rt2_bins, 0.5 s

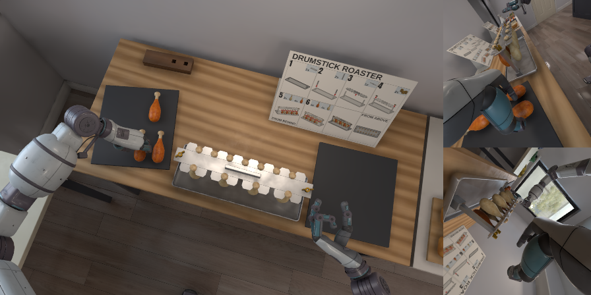R 607 -271 237, 97 19 17, -20 98 1, 35, tips 22 20 153, 22 96 155, 9 55 92. L 645 397 66, 0 1 -100, -24 97 0, 31, tips 21 -22 153, 22 -93 155, 9 -54 93. Base. Camera 418 12 1216, 27 8 -96, 28 -96 0

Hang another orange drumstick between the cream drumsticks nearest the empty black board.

0 126 181 142 123 168 134 184 128 129 128 128 127 128 128 128 128 128 128 111 127 128 131 193 128 126 128 128 129 128 128 128 128 128 128 128
